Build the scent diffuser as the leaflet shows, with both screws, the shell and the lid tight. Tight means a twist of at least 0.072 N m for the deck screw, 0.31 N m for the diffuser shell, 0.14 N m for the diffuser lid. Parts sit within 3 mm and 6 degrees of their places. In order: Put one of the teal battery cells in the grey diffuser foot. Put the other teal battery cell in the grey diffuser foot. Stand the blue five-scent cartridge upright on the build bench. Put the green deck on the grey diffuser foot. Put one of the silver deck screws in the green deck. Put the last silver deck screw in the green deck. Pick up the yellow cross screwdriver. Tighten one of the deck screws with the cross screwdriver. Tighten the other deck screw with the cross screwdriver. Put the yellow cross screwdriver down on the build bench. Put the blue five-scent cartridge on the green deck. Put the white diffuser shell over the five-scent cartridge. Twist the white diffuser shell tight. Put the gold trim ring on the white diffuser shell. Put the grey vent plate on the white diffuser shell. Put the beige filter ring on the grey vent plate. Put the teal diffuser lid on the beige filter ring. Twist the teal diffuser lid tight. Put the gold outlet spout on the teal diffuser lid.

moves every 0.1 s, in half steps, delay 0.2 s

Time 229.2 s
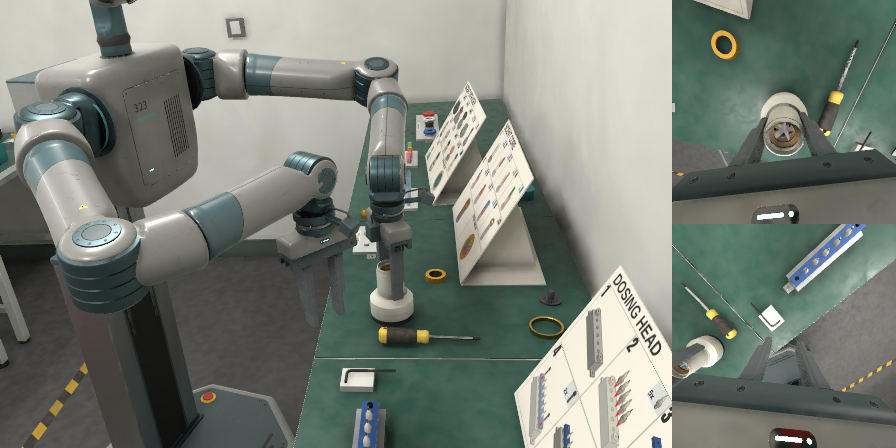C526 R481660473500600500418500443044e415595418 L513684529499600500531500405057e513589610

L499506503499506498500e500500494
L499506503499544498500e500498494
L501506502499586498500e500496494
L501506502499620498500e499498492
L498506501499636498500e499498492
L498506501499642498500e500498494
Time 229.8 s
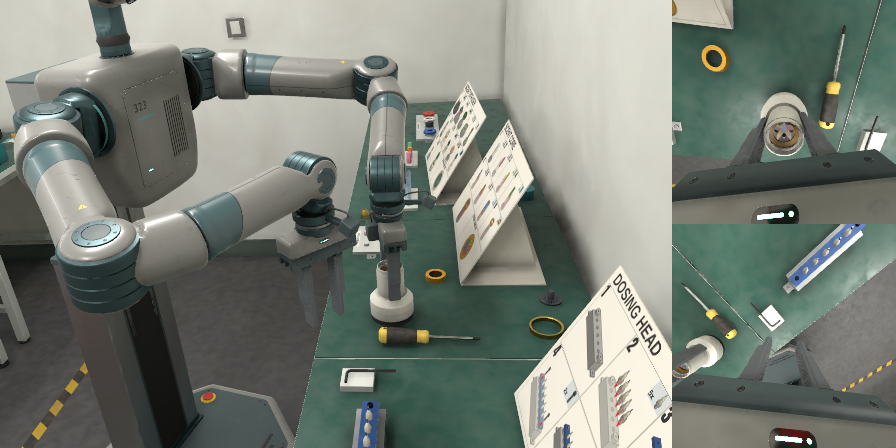C526 R480660473500600500418500443044e415595418 L513684529499600500505500400057e513588609

L498506501497644499500e500498494
L498506501497646499500e500498494
L498508501497646499500e500500494
L498506501498646501500e500502494
L498506501498646501500e500502494
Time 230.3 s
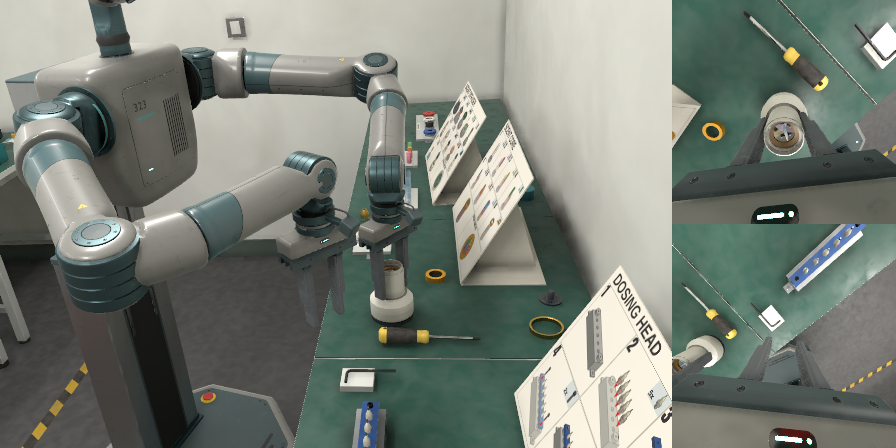C526 R481659473500600500418500443044e415594418 L513684529500600501420500440057e513586608

L496506501498646501500e499502498
L496506501498646501500e499502498
L496508501498646501500e499502498
L497508503498646501500e500504500
L499508503498646501500e500504500
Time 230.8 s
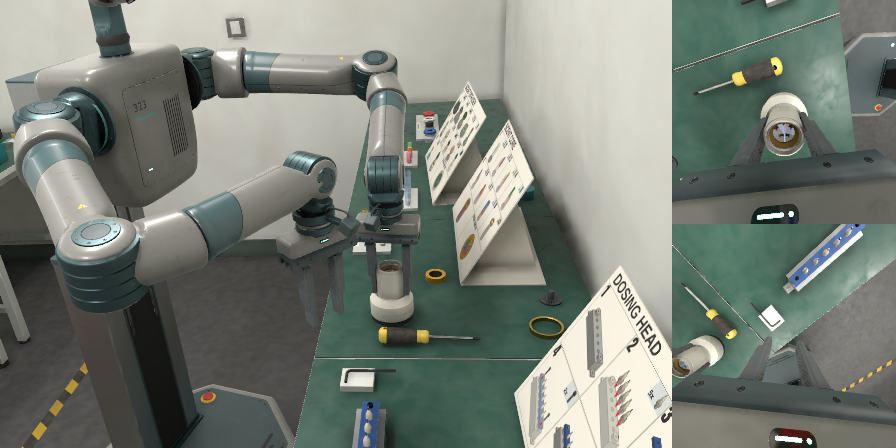C526 R481660473500600500418500443044e415594418 L513684529501600501410500544057e513585608

L499508503499646503500e499504498
L499508503501644502500e499504498
L497508503501644502500e499504498
L497508503500646500500e499504498
L497508503501646502500e499504498
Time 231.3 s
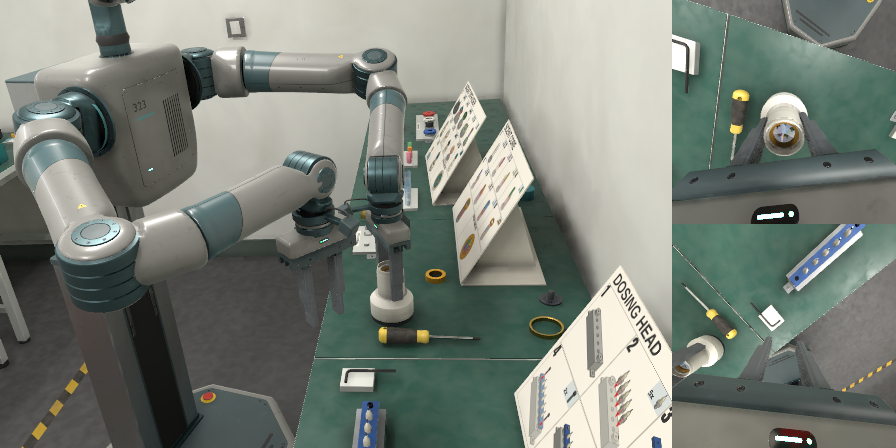C526 R480660473500600500418500443044e415594418 L513684529501600500478500598057e514584607

L499508503501646502500e499504492
L499508503501646502500e499504492
L501508502500646500500e499506492
L501508502502638499500e499506492
L501502502502600499500e499502492
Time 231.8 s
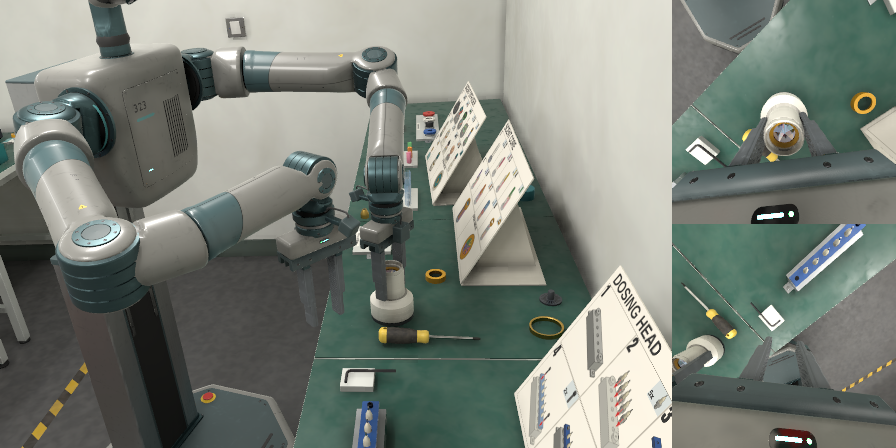C526 R480660473500600500418500443044e415595418 L513684529500600499570500571057e514583608

L499498503502558499517
L499496503
hold
hold
L498496501500494500500
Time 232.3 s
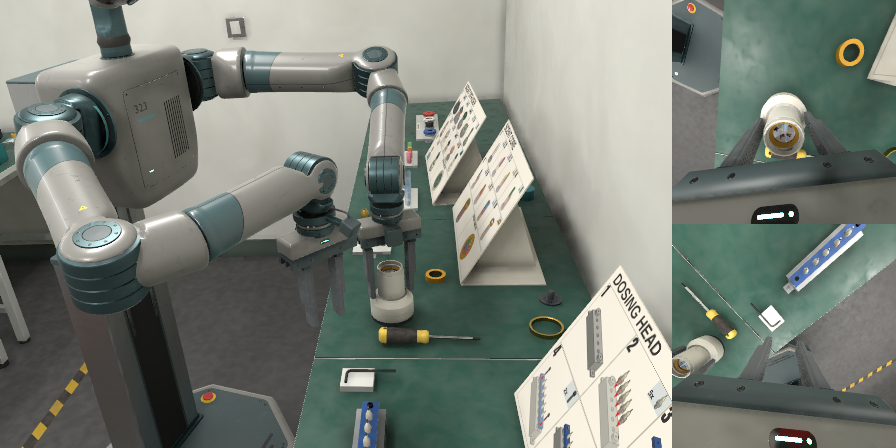C526 R481660473500600500418500443044e415595418 L513684529500600500597500525074e514583607

L498498501500456500500
L498498501500412500500
L499498503500378500500e499506498
L499498503500362500500e499502498
L499498503500356500500e499502498
